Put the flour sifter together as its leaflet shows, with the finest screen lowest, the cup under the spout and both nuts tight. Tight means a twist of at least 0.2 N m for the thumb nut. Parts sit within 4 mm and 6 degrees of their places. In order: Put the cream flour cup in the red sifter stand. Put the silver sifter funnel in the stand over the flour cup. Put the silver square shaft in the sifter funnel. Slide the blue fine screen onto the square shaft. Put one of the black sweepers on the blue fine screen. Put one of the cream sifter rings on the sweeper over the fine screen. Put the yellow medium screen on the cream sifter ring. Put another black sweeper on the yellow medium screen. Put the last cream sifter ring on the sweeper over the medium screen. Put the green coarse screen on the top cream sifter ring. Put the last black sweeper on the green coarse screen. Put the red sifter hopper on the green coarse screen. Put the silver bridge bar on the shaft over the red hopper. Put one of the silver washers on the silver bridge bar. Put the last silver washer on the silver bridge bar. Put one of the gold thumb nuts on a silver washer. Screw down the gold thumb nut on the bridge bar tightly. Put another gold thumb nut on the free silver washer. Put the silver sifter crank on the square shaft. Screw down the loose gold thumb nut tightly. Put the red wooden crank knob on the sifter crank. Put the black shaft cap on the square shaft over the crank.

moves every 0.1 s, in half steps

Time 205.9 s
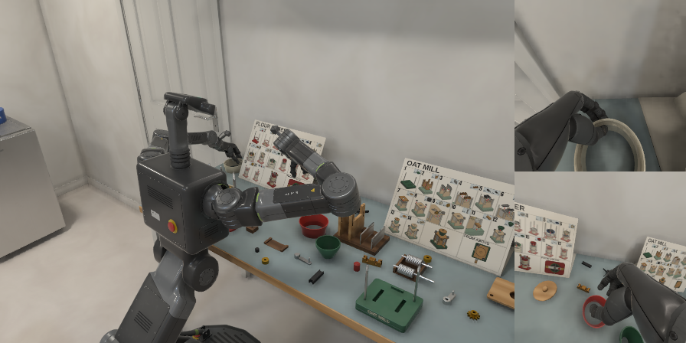C527 R529685597484594529587499550018t515524624i515570626m506543574r490540566l479539559e549652498 L461744750544588483464500407000t515461624i524445625m506447624r490460561l479460555e385679676

Lr500500497l500500498
L498492498
L498482498m499506497r500499498l500499498
L496468497
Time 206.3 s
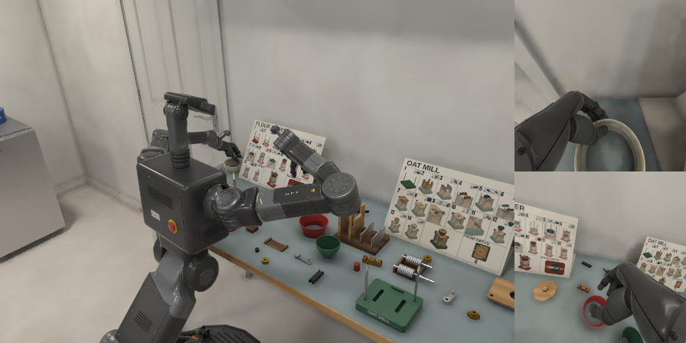C527 R529685597484594529587499550018t515524624i515570626m506543574r490540566l479539559e549652498 L461742750544588483464500407000t515461624i524445625m506447625r491460558l479460553e384678676

L495452495
L493440493r499499499l500499499
L491432491500502500500e478462499
L487432482500506500500
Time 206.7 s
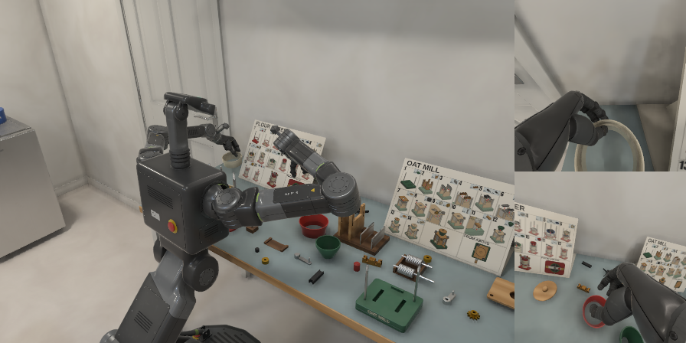C527 R529685597484594529587499550018t515524624i515570626m506543574r490540566l479539559e549652498 L459732750544588483464500407000t515461624i524446625m506447625r490459557l479459552e380672676

L483432469500512500500t503484494r500499499
L478440460500514500500
L477438456500516500500
L475440454498518500500
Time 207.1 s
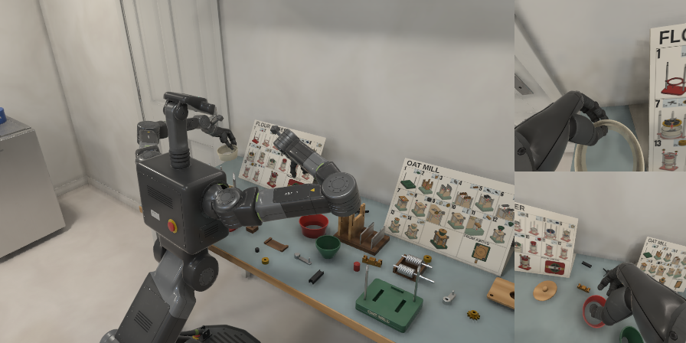C527 R529685597484594529587500550018t515524624i515570626m506543574r490540566l479539559e549651498 L455719742542588479455500411000t515461624i524446625m506447625r490458556l478459551e370667674

L475440454498518500500
L475440454500518500500
L475442454500518502500
L475442454500516500500
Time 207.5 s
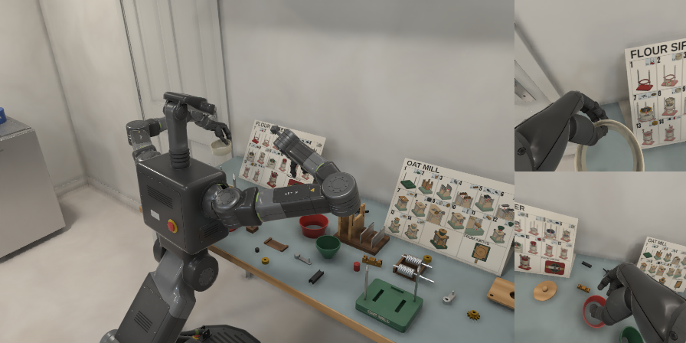C527 R529685597484594529587499550018t515524624i515570626m506543574r490540566l479539559e549651498 L450707733539589474445500417000t515461624i524446625m506447625r490458556l478459551e361665671

L475442455500516500500
L481444454500518500500
L488446449498518500500
L499454443498518500500e483488491
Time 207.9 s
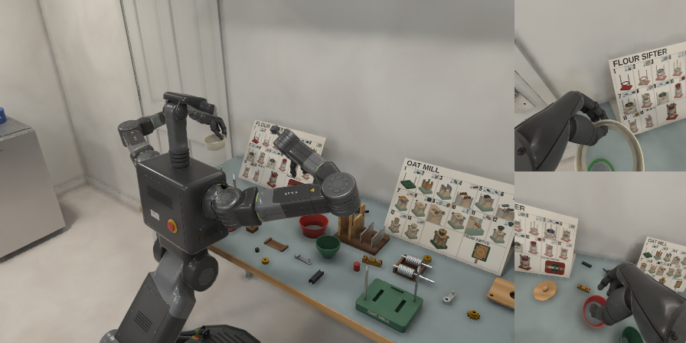C527 R529685597484594529587499550018t515524624i515570626m506543574r490540566l479539559e549651498 L446696723536588470435500424000t515461624i524446625m506447625r490458556l478459551e355663668

Re500502500 L508462438500520502500
L517464434500522502500e495490495
Re502506502 L519468434500520502500
L521460432500520498500
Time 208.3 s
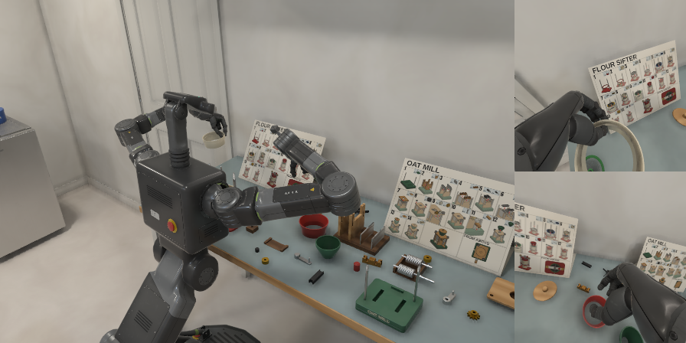C527 R529685597484594529587499550018t515524624i515570626m506543574r490540566l479539559e549651498 L448688710530589465425500434000t515461624i524446625m506447625r490458556l478459551e353661666

L519472432498520500500
L519466434498520500500
L519466434500520500500t504484494i497510496r500499499
L521466432500520500500
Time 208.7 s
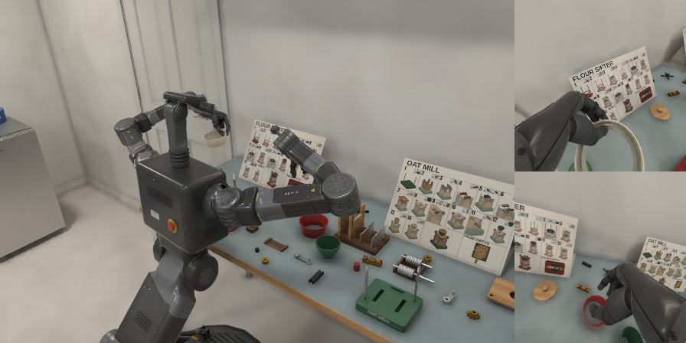C527 R529685597484594529587499550018t515524624i515570626m506543574r490540566l479539559e550652498 L452683696525589461416500445000t515461624i524446625m506447625r490458556l478459551e353661667

L521466432500520500500e510484502
L519466434498520500500
L517466434500520500500
L519468434500520500500
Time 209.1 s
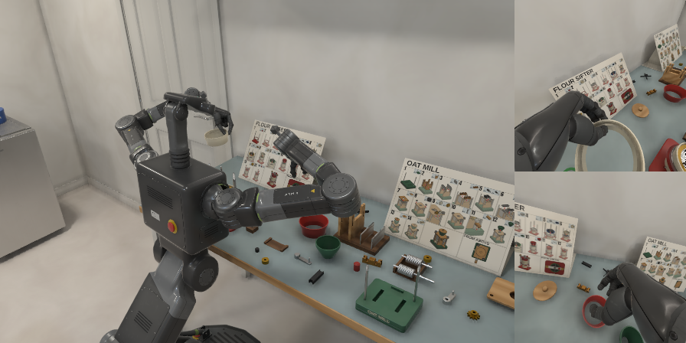C527 R529685596484594529587499550018t515524624i515570626m506543574r490540566l479539559e550652498 L456676682519589458409500458000t515461624i523445625m506447625r490457556l478459551e355658667

L519468432500520500500
L519468434498520502500
L519466432498520500500
L517474432500518500500e516480503
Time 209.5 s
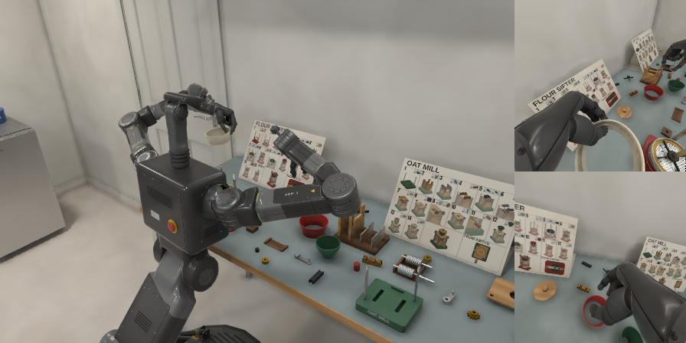C527 R529685596484594529587499550018t515524624i515570626m506543574r490540566l479539559e550652498 L460670669513588455404500472000t515461624i523445625m506447625r490457556l478459551e359655669

L513484429500514500500
L512494427500512500500
L512498425500510500500
L512500425500510500500
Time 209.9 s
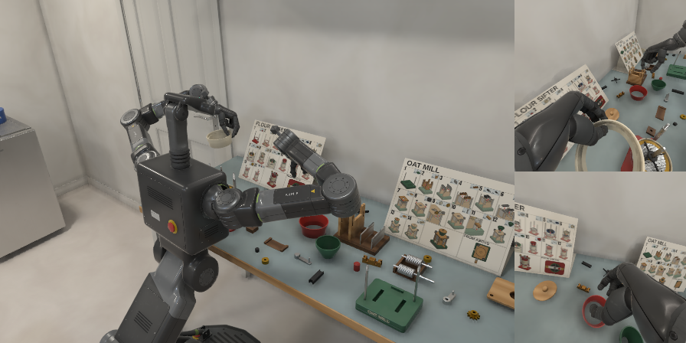C527 R529685596484594529587499550018t515524624i515570626m506543574r490540566l479539559e550652498 L463668654509589455402500481000t515461624i523445625m506447624r490457556l478459551e362652669

L510500425498510500500
L510500423498510500500
L510502425500510500500e516480501
L509502429500510500500m500505498
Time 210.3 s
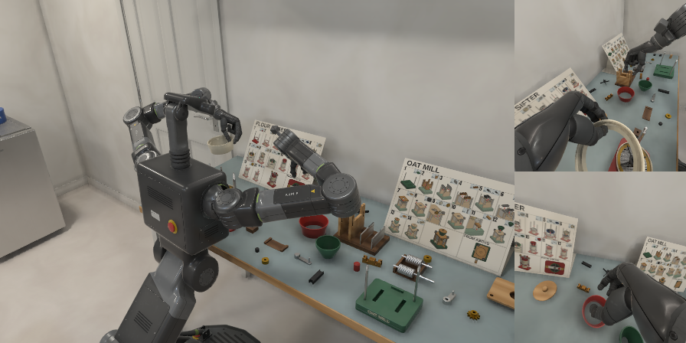C527 R529685596484594529587499550018t515524624i515570626m506543574r490540566l479539559e550652498 L465669638505589454401500488000t515461624i523446625m506447624r490457556l478459551e365650670

L507504428500508500500
L501510439500506500500
L495514455
L491514470
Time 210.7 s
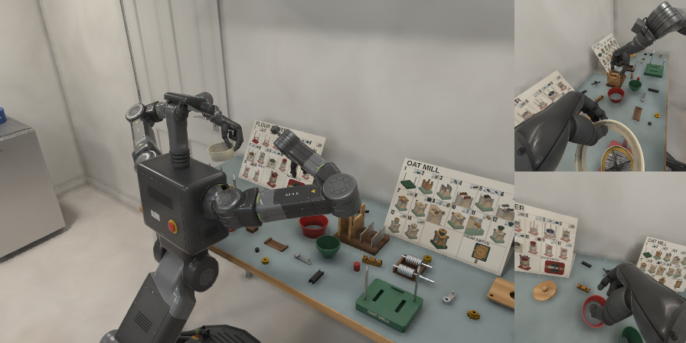C527 R529685596484594529587499550018t515524624i515570626m506543574r490540566l479539559e550652498 L466671625503589454400500492000t515461624i523446625m506447625r490457556l478459551e368648670

L489510482
L491506491
L497502495
hold
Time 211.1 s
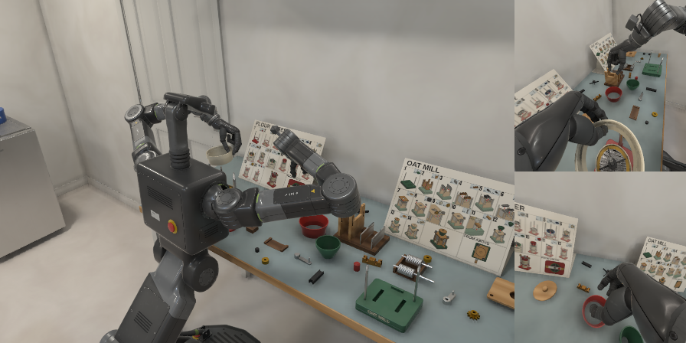C527 R529685596484594529587499550018t515524624i515570626m506543574r490540566l479539559e550652498 L465673623503589454400500492000t515461624i523446625m506447625r490457556l478459551e367648670

hold
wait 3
L500500502
hold
hold
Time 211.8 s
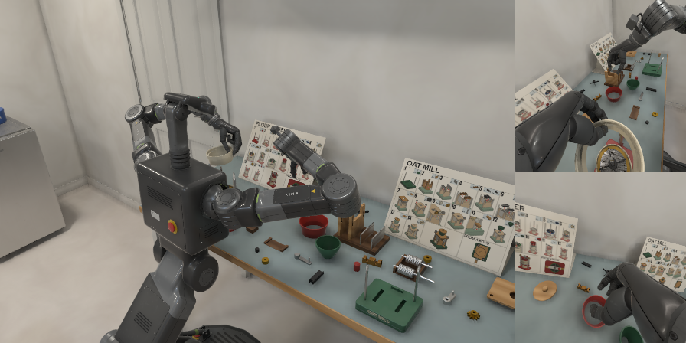C527 R529685596484594529587499550018t515524624i515570626m506543574r490540566l479539559e550652498 L465673623503589454400500492000t515461624i523446625m506447625r490457556l478459551e367648670

hold
L498504498500500502500
L498510498499500504500
L498520498501500506500
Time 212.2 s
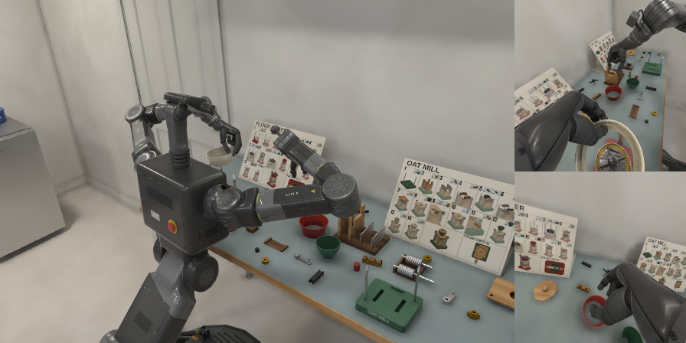C527 R529685596484594529587499550018t515524624i515570626m506543574r490540566l479539559e550652498 L465675623502589454400498492000t515461624i523446625m506447625r490457556l478459551e367648670

L501528496501500508500
L499536496500500512500
L499540496500500512500e512498502
L498542498
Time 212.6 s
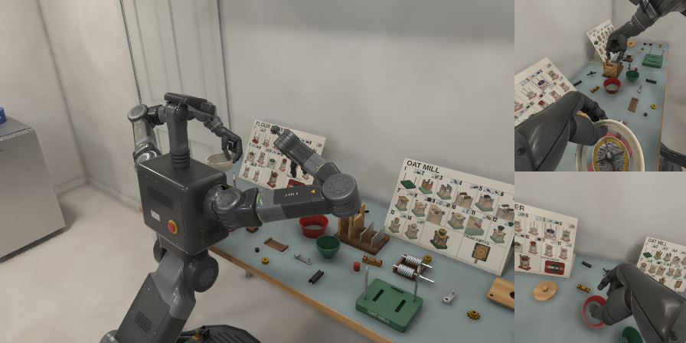C527 R529685596484594529587500550018t515524624i515570626m506543574r490540566l479539559e550652498 L464683622495588454401490492000t515461624i523446625m506447625r490457556l478459551e369649671

L498542498
L498542498
L498542500
L498542500
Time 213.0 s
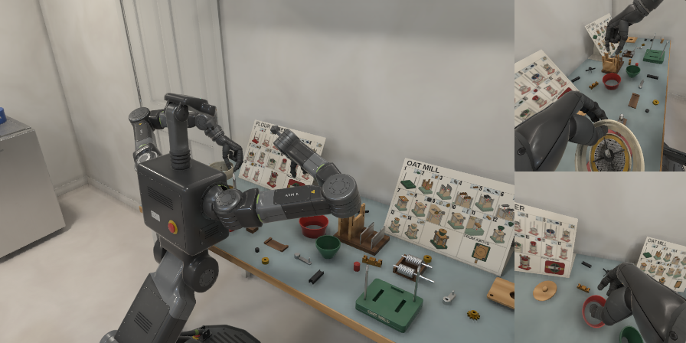C527 R529685596484594529587499550018t515524624i515570626m506543574r490540566l479539559e550653498 L464692622495588454401490492000t515461624i523446625m506447625r490457556l478459551e369652671

L500542500
L500542498
L498538498
L498532500e502504502
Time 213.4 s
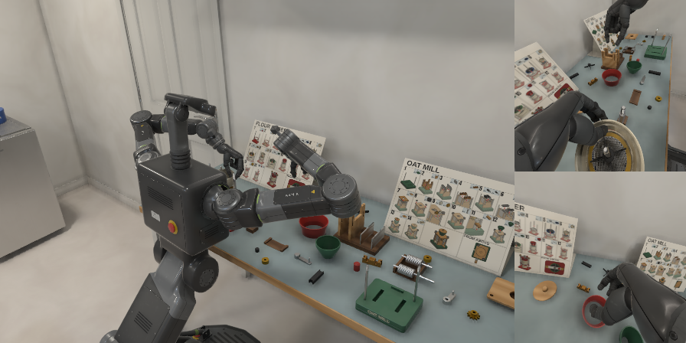C527 R529685596484594529587499550018t515524624i515570626m506543574r490540566l479539559e550653498 L464701622495588454401490492000t515461624i523446625m506447625r490457556l478459551e369655672

L498526500
L498518500
L498514500
L500502500502500500500
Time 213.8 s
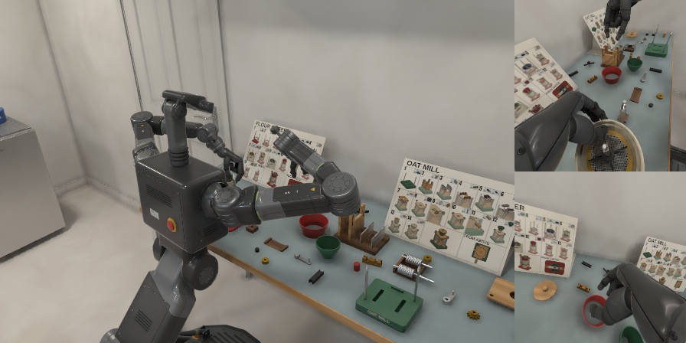C527 R529685596484594529587499550018t515524624i515570626m506543574r490540566l479539559e549651498 L464704622495588454401490492000t515461624i523446625m506447625r490457556l478459551e369656672

hold
hold
L500498500
L500502498
L502506498500500502500
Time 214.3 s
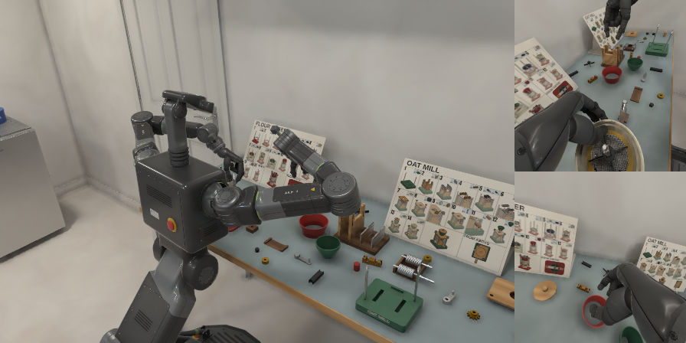C527 R529685596484594529587499550018t515524624i515570626m506543574r490540566l479539559e549651498 L464705622495589454401490492000t515461624i523446625m506447625r490457556l478459551e369656673

L502508498
L502510500
L500512500
L498512498
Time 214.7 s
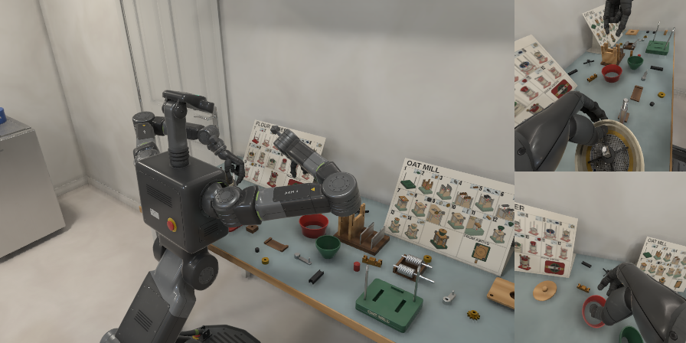C527 R529685596484594529587499550018t515524624i515570626m506543574r490540566l479539559e549651498 L465707622494589454401489492000t515461624i523446625m506447625r490457556l478459551e370657673

L498510498
L500508500
L500506500
L498504500
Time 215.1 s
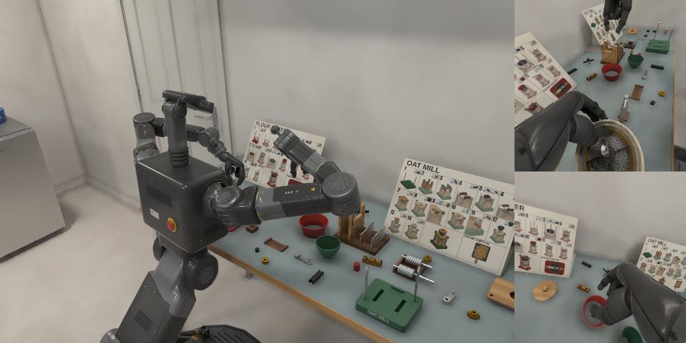C527 R529685596484594529587499550018t515524624i515570626m506543574r490540566l479539559e549651498 L465709622494589454401489492000t515461624i523446625m506447625r490457556l478459551e370658673

L498502500
hold
hold
Lt503488496i498508497m500504498
Lt501496499i499503499m500501499
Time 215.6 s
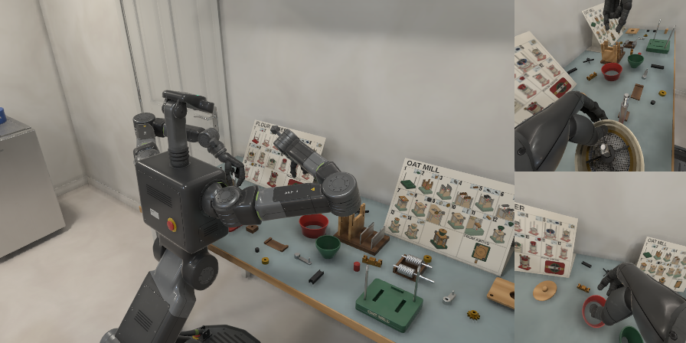C527 R529685596484594529587499550018t515524624i515570626m506543574r490540566l479539559e549651498 L464710622494589454401489492000t515461624i523446625m506447625r490457556l478459551e370658673

Lt500501500i500499500m500499500
Lt500501500i500499500
Lt500501500i500498500m500498500
Lt500502500i500498500m500497500
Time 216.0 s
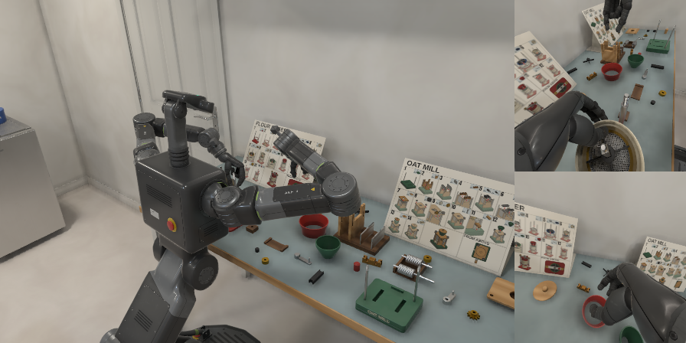C527 R529685596484594529587499550018t515524624i515570626m506543574r490540566l479539559e549651498 L464710622494589454401489492004t514464624i523443625m506445625r490457556l478459551e370658673

Lt501505500i500494500m500493500r500501501l500501501
Lt501508500i500492500m500490500r500501502l500501504
Lr500502506l500501503
Lt500504500r500501504l501501506
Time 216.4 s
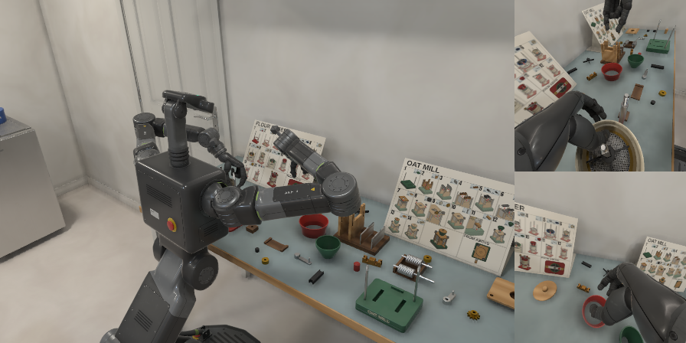C527 R529685596484594529587499550018t515524624i515570626m506543574r490540566l479539559e549651498 L464710622494589454401489492020t515471624i523436625m506436625r490459560l478460554e370658673

Lr500503504
Lr500502503
Lr500501503l500500502
Lr500500502
Lr500500502
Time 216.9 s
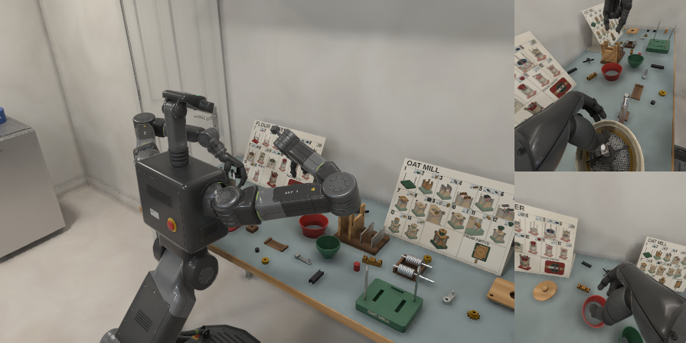C527 R529685596484594529587499550018t515524624i515570626m506543574r490540566l479539559e549651498 L464710622494589454401489492022t515472624i523435625m506435625r490461565l479460559e370658673

Lr500499502
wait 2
Re502510502 L500488498e502508500
L500474500
L502458502
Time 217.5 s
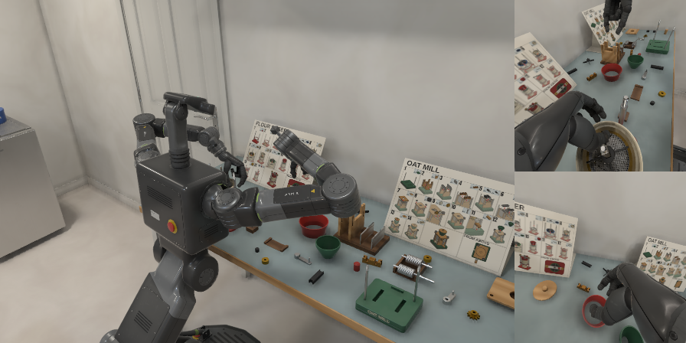C527 R529686596484594529587500550018t515524624i515570626m506543574r490540566l479539559e550653498 L464708622494589454401489492022t515472624i523435625m506435625r490460566l479460559e370659673

L507446509
L511452532
L515462559
L518470576
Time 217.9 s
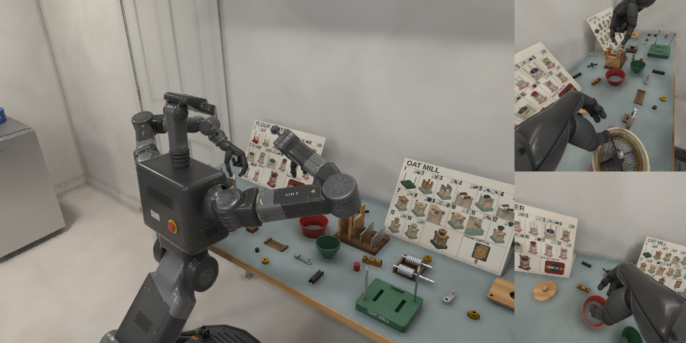C527 R529685596484594529587499550018t515524624i515570626m506543574r490540566l479539559e550652498 L467698629494589454401489492022t515472624i523435625m506435625r490460566l479460559e370657673

L518478580
L506488580500498498500e490502498
Re500500500 L490498577501496496500
L476506577501492496500
